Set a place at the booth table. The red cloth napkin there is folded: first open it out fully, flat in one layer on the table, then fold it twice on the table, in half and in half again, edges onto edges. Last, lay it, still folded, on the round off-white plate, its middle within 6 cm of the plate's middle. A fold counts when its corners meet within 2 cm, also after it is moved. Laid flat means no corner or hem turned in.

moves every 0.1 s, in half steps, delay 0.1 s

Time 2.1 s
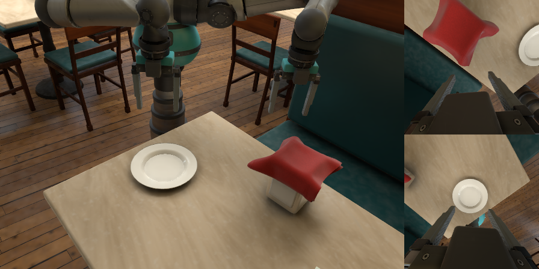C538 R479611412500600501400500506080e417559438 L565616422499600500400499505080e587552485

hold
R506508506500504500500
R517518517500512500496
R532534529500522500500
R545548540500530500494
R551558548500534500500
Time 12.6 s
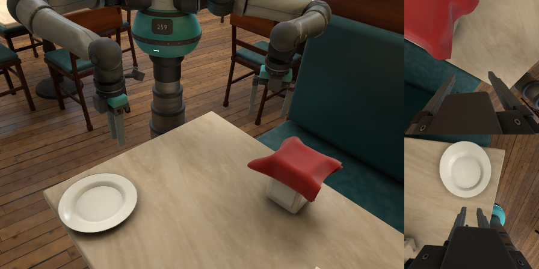C538 R453632404500600500432500574025e399560443 L551627433501600507403500524080e589572483

L455500484495524490500e485506454
L451500482495520490500e480502448
L449502482496516488500e475496440
L449502482495514485500e470488436
L453502483495510483500e464482434
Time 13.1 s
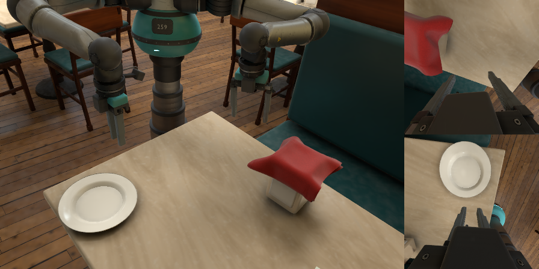C538 R453632404499600500432500574025e399560443 L538627428513599501410512541080e583572468

L460500486494508481500e463476438
L469498487492506480500e463470444
L477496487491506478500e461466448
L486492484489504477500e462462452
Re500500500 L495488483487504476500e461458460
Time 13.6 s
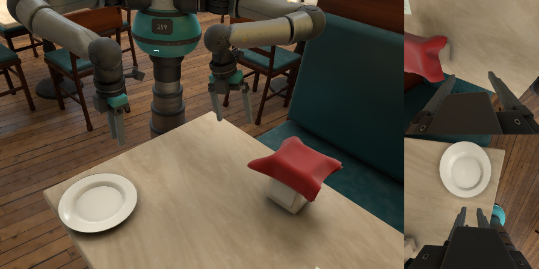C538 R453632404500600500432500574025e399560443 L530627425533594493417532546080e572564453

L502486484485502476500e462454465
L508482484485502476500e463452472
L513478481485500476500e466452477
L517478483485500477500e468458482
L519476483484500479500e469458487
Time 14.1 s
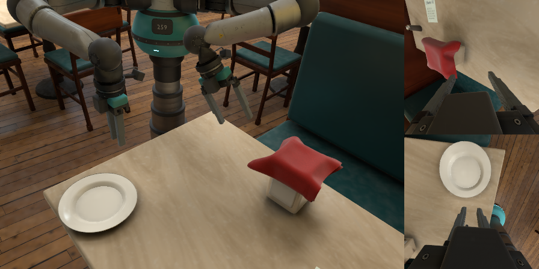C538 R453632404500600500432500574025e399560443 L531622420553582479428556540080e562551446

L521476484486500480500e474462491
L518476485487498483500e477470492
L517476487488498485500e481470495
L517480489490498488500e482472498
L513484492491500488500e485478499
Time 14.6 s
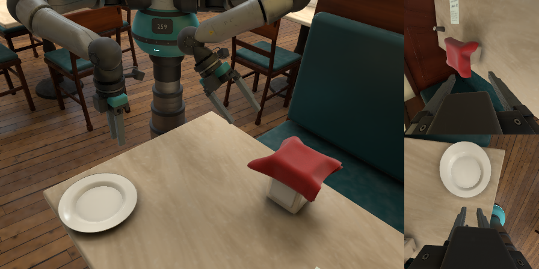C538 R453632404500600500432500574025e399560443 L536615416565569470438572531080e556542445

L511486493495500492500e492488499
L508490496496500494500e494490500
hold
hold
hold
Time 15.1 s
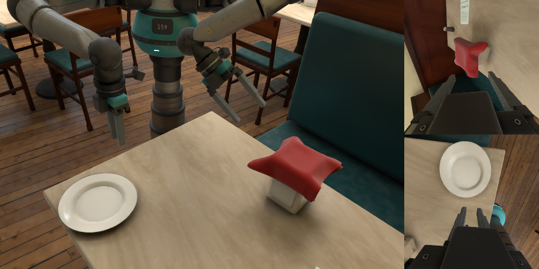C538 R453632404500600500432500574025e399560443 L538613414569564467442577528080e555540445

L510512495496500492500
L520528490493500485500
L528542487489500477500
L533550484487500472500
L538552484486500467500
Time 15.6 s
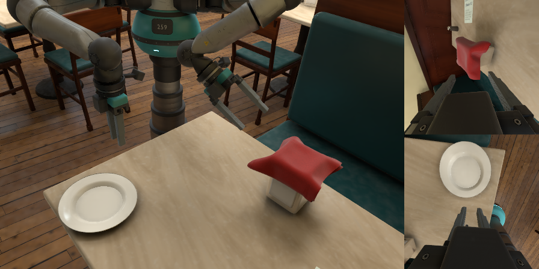C538 R453632404500600500432500574025e399560443 L543619412577552463453585523080e549548439

L538552482486500467500
L538548482487500472500
L538540482487500476500
L541528481491500484500
Re500500500 L543518481495500490500e521528507
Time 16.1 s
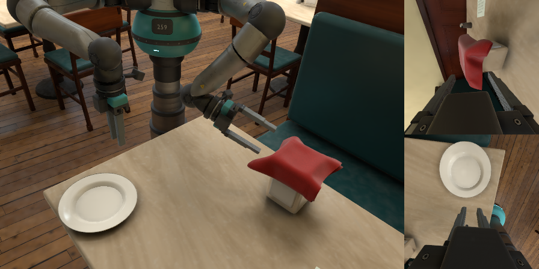C538 R453632404500600500432500574025e399560443 L553632407587525458477597511080e542563435

L540514483498500495500e530520511
L533510486499500497460e526518511
L518504492499500497460
L505498498500502500460
L500500500500502500460
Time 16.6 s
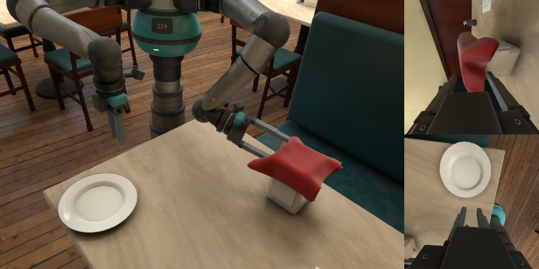C538 R453632404500600500432500574025e399560443 L561634403588521458481598509065e547567437

L500496500500500500460
L500496500500500500460
L500496500500500500490
L500496500500500500490
L500498500500500500490
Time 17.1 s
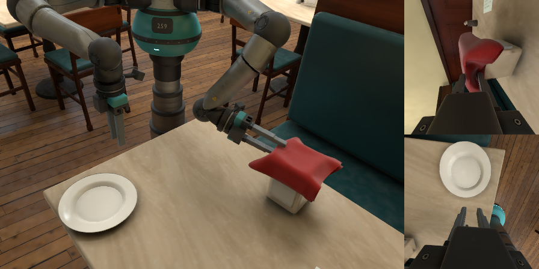C538 R453632404500600500432500574025e399560443 L561633403588521458481598509032e547566437

L500498500500500500490
L499502502502500501490
L500502500503500503490
L500506500503500503493
L500510500503500503495
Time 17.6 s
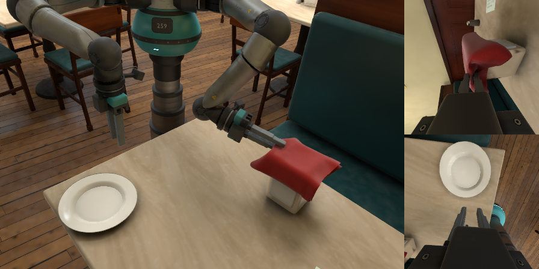C538 R453632404500600500432500574025e399560443 L561631403589519458482598508007e548565437

hold
hold
hold
hold
L485516507507502509490
L469522516509502516500
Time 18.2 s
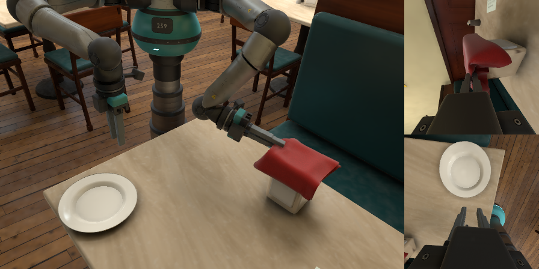C538 R453632404500600500432500574025e399560443 L561630403589518458483598507004e547565437

L453534525511500523500
L447536528509500522500
L446548527511500523500e485518495
L448560526511500523500e483522494
L451564523510500520500
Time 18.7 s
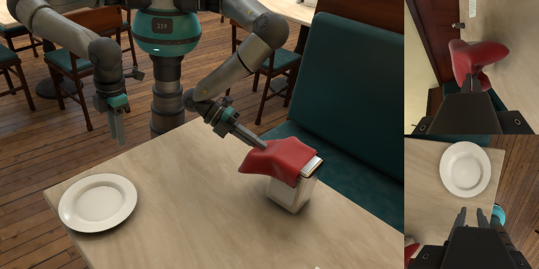C538 R453632404500600500432500574025e399560443 L548641410583539460464592517003e545569436

L453566524510500520500
L453564525510500520500
L447560528508500518500
L437548533508500518500
L428538536508500520500e470522495
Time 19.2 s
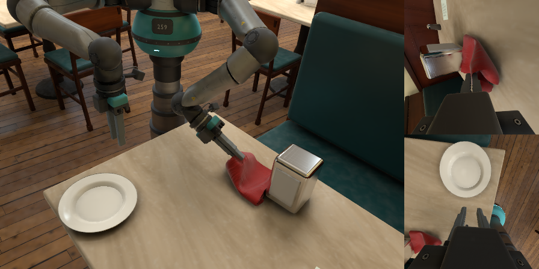C538 R453632404500600500432500574025e399560443 L535658417575556465449583524003e539579435

L422528540508500518500
L419520541507500515500
L417512542506500513500
L414508543506500513500
L412506545505500510500e441522500
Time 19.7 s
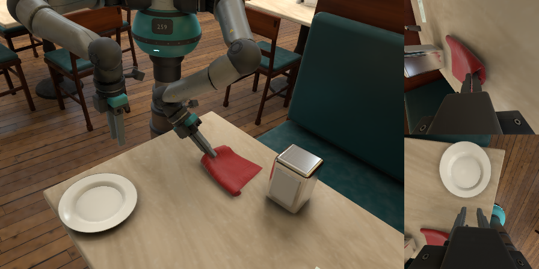C538 R453632404500600500432500574025e399560443 L513663429565569469438572530003e528585435

L412504545505500510500e434518502
L412504545505500510500e425506501
L413506545505500510500e424506504
L416504544504500508500e423502508
L419504541504500508500e426498511
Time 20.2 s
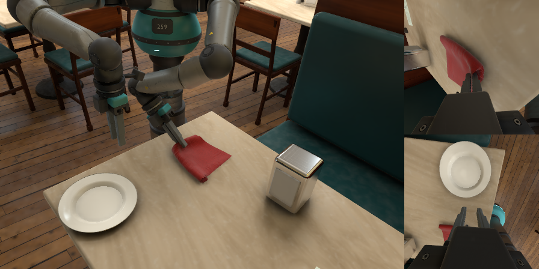C538 R453632404499600500432500574025e399560443 L490665441559576472432565533003e508588436

L435504532504500508500e445502512
L456504522504500506513e467506509
L476504513
L487502506
L492506505
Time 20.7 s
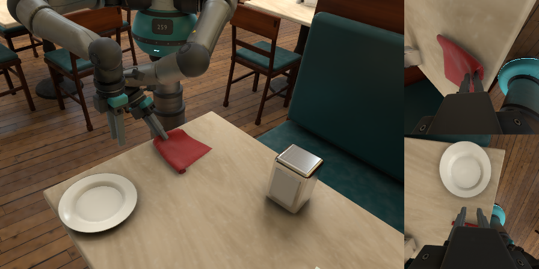C538 R453632404500600500432500574025e399560443 L477664448557578473430563534015e498588439

L495508502501500503500
hold
hold
hold
L490502516502500507500
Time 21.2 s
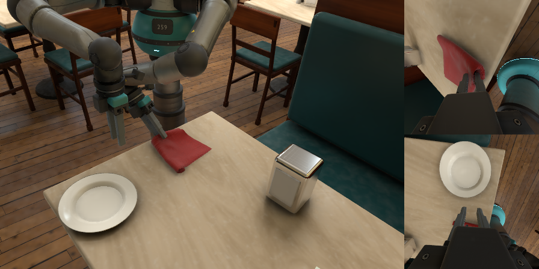C538 R453632404500600500432500574025e398560443 L476664449556578473429562534015e498588439

L482494527506502513500
L495468526511508517500e525470484
R501500503 L518440515514514520500e548432468
R505506508 L540438502517518523500e581424465
R508512520 L553450489519520524503
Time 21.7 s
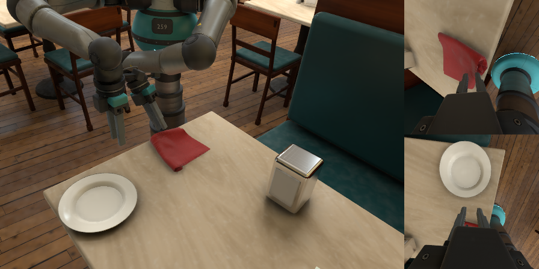C538 R453633405500600500432500574025e398560443 L478655453540589478424546547016e508578433

R513516528 L559464477519518524500
R517518536 L562474469517518523503
R518522538 L563480467517518523500
R518522538 L565482466517516523500
R520522539 L567482467516516525500
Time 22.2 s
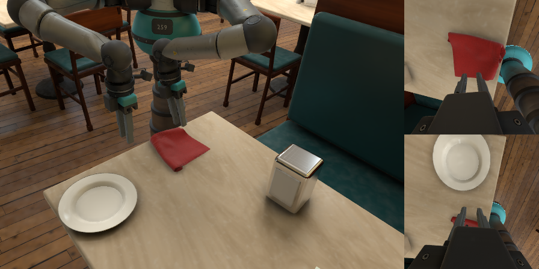C538 R458638414500600500432500574025e398563443 L494647445516598489426519565022e547566436

R524524540 L573482469516516525503
R535524538 L583482477514514520500
R543522533 L593484485510510512500e600482595
R553520525 L599486495504506506500
R558518521 L600488504
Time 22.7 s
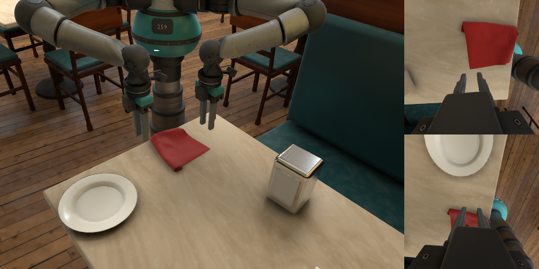C538 R468644423499600500432500574025e405566440 L517643440500600500432500573025e578561461

R561516520 L603490509
R562516518 L601490509
R560516517 L599490508
R556516516 L591490507
R542512513 L570492506
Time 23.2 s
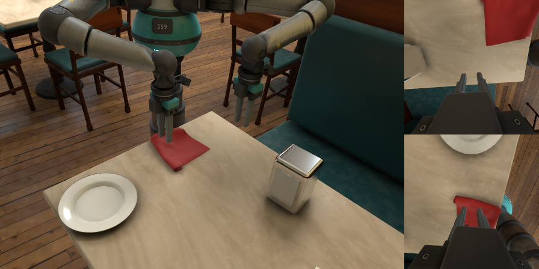C538 R484648428499600500432499574025e419570437 L544640442499600500432499574025e591564488

R527508508 L547494504
R514504503 L525498501
hold
L500500500
hold
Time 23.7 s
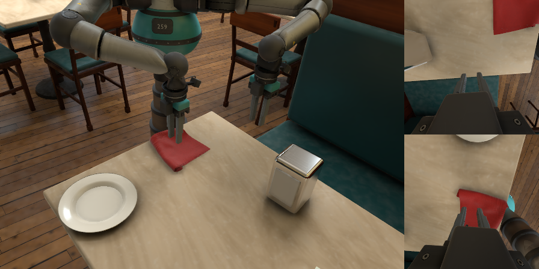C538 R488649429500600500432500574025e423571437 L550639442500600500432500574025e592565494

hold
hold
R508506507
R520514516
R537522528500498500500
R548528537500496500500
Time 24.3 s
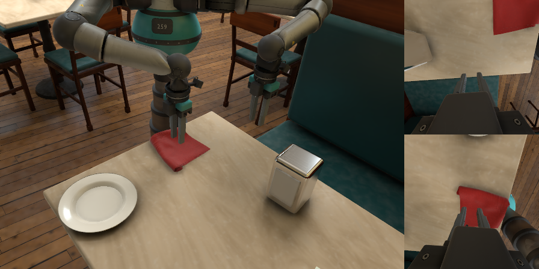C538 R492652432500600500432500573025e427573437 L550639442500600500432500574025e592565494

R557534544500496500500
R558538544500496500500
R547540536
R532540524
R517536512501498498500
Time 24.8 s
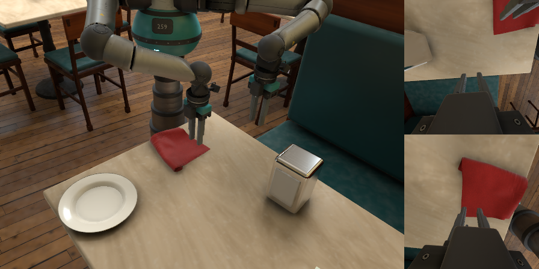C538 R505662442499600500430499572025e441581439 L550639442500600500432500574025e592565494

R505532504
R500520500
hold
hold
hold
hold
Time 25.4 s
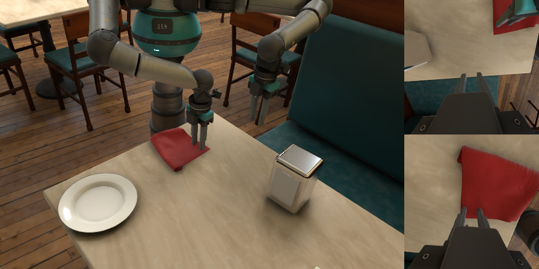C538 R506666443500600500429500571025e442583440 L550639442500600500432500574025e592565494

R500502500
hold
R500504500
R500504500
R500504500
R500504500
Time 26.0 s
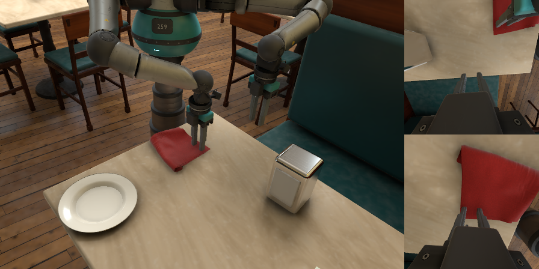C538 R506667443500600500429500571025e442584440 L550639442500600500432500574025e592565494

hold
R500504500
hold
R500504500
hold
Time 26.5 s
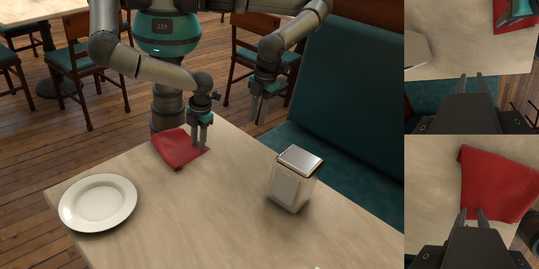C538 R506668443500600500429500571025e442584440 L550639442500600500432500574025e592565494

R500504500
R500504500
R500504500
R500500500
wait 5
R497502501
R494502504500500500490
R492502505500500500490
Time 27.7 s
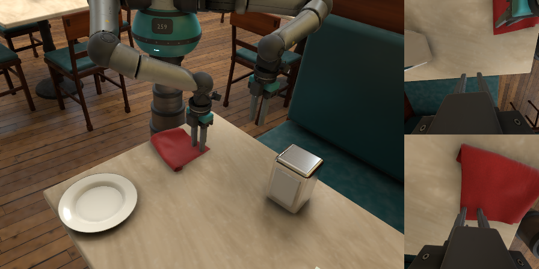C538 R506668443500600500429500571025e441585440 L550639442500600500432500574025e592565494

R492502505500500500490
R494502504
R494502504499500502495
R494502504
R496502505500500500495
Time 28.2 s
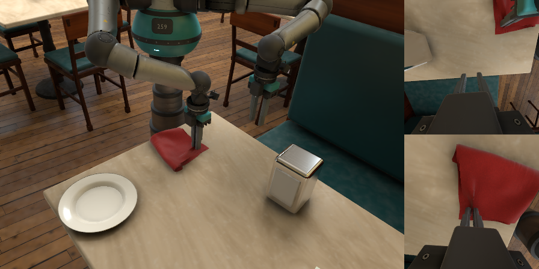C538 R504668444500600500429500571003e440584440 L550639442500600500432500574025e592565494

R497502503
R497502503
R497502503
R495500502
hold
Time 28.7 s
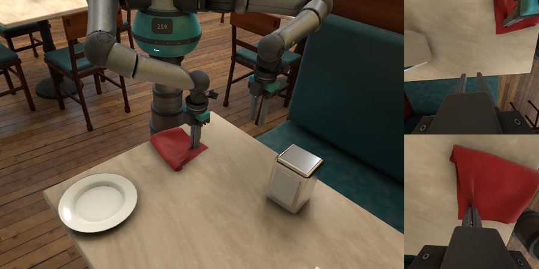C538 R503668445500600500429500571002e439584440 L550639442500600500432500574025e592565494

R499502502
hold
hold
hold
R498492499 L485506501
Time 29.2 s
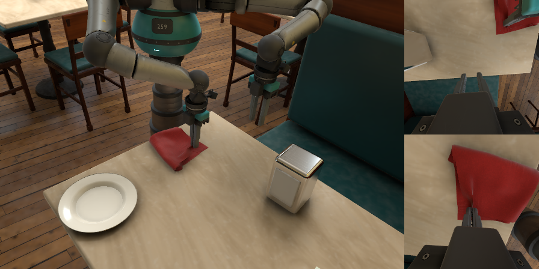C538 R503668445500600500429500571002e439584440 L550639442500600500432500574025e592565494

R494480500 L468514501
R485466499 L446522502500498500500
R478456501501502496500 L429530502
R462454499500502489500 L416534502
R446456497500502483500 L412536502502498501500
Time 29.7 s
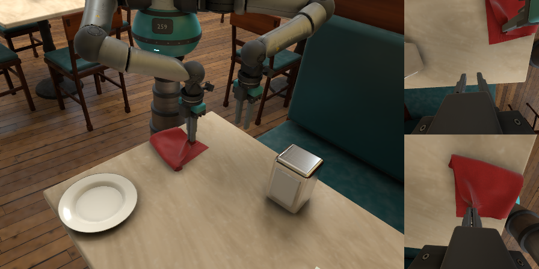C538 R498659445504600500430503571002e431579437 L535646443500600500432500573025e588565479

R435460498502502477500 L409538504502496501500
R430464498502504475500 L410538502e449514405
R432466501502504475500 L416534504499498502500e440512413
R436468500502502477500 L423532502499498502500e442516426
R451476499500502483500 L440524502e451524448
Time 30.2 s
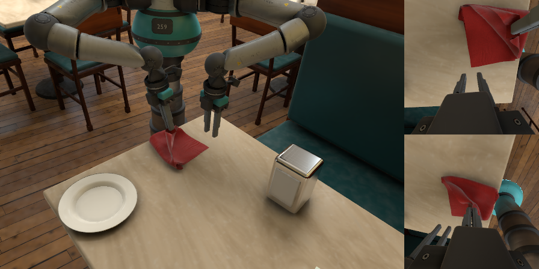C538 R480649445525597500434517573002e399574444 L512656444500600500430500571025e573568455

R467484499500502487500 L459518502500498500500e465520466
R485492499 L481508500
hold
hold
R500500500
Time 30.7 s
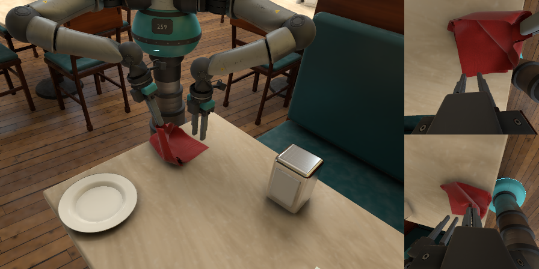C538 R476647445531595500436521574002e391573448 L506658444500600500429500571025e568571450

hold
hold
L501518498
L499534497500498500500
L498542499
L498538499
